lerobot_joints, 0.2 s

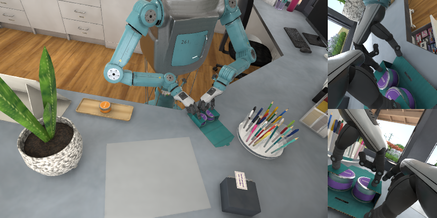R joints 17 41 -67 122 -44 -57 101, 408 -95 43, 48 32 -82, 87 -7 48, 56, tips 14 -2 124, 15 94 125, 6 44 74. L joints 50 22 -70 105 44 -59 -20, 421 -29 53, 27 1 -96, -5 100 0, 54, tips 15 1 124, 15 -94 125, 6 -44 74. Torso joints 284. Base. Camera 851 -627 773, -54 40 -74, 48 87 12
{"right_j1.pos": 17.3, "right_j2.pos": 41.3, "right_j3.pos": -67.3, "right_j4.pos": 121.5, "right_j5.pos": -43.9, "right_j6.pos": -57.4, "right_j7.pos": 100.7, "right_grip.pos": 58, "right_thumb_x.pos": 14.3, "right_thumb_y.pos": -2.2, "right_thumb_z.pos": 124.1, "right_index_x.pos": 15.2, "right_index_y.pos": 94.2, "right_index_z.pos": 125.4, "right_middle_x.pos": 6.0, "right_middle_y.pos": 43.7, "right_middle_z.pos": 73.8, "left_j1.pos": 50.0, "left_j2.pos": 22.3, "left_j3.pos": -69.8, "left_j4.pos": 105.2, "left_j5.pos": 44.1, "left_j6.pos": -58.8, "left_j7.pos": -20.3, "left_grip.pos": 57, "left_thumb_x.pos": 15.2, "left_thumb_y.pos": 0.6, "left_thumb_z.pos": 124.0, "left_index_x.pos": 15.2, "left_index_y.pos": -94.2, "left_index_z.pos": 125.5, "left_middle_x.pos": 6.4, "left_middle_y.pos": -43.6, "left_middle_z.pos": 74.2, "t1.pos": 284.4, "forward.pos": 0.0, "left.pos": 0.0, "turn_left.pos": 0.0}

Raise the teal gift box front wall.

{"right_j1.pos": 18.1, "right_j2.pos": 41.6, "right_j3.pos": -66.7, "right_j4.pos": 122.6, "right_j5.pos": -42.6, "right_j6.pos": -57.8, "right_j7.pos": 99.4, "right_grip.pos": 43, "right_thumb_x.pos": 11.5, "right_thumb_y.pos": 5.2, "right_thumb_z.pos": 124.9, "right_index_x.pos": 15.2, "right_index_y.pos": 94.4, "right_index_z.pos": 125.3, "right_middle_x.pos": 6.0, "right_middle_y.pos": 43.0, "right_middle_z.pos": 74.2, "left_j1.pos": 49.4, "left_j2.pos": 22.4, "left_j3.pos": -70.2, "left_j4.pos": 103.8, "left_j5.pos": 44.6, "left_j6.pos": -57.6, "left_j7.pos": -21.5, "left_grip.pos": 41, "left_thumb_x.pos": 18.0, "left_thumb_y.pos": -4.7, "left_thumb_z.pos": 124.5, "left_index_x.pos": 16.2, "left_index_y.pos": -90.6, "left_index_z.pos": 126.5, "left_middle_x.pos": 6.4, "left_middle_y.pos": -43.6, "left_middle_z.pos": 74.3, "t1.pos": 284.0, "forward.pos": -0.1, "left.pos": -0.1, "turn_left.pos": 0.0}
